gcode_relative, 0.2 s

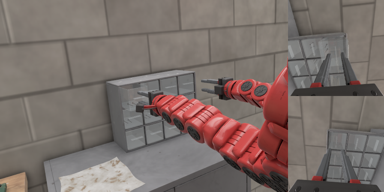R 764 -195 254, 100 0 0, 0 0 -100, 27. L 796 94 250, 100 0 0, 0 0 100, 29. Camera 29 454 443, 88 -43 -21, -46 -88 -10

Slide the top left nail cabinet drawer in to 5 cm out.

T2 G91 G1 X7.7 Y0.8 Z1.3
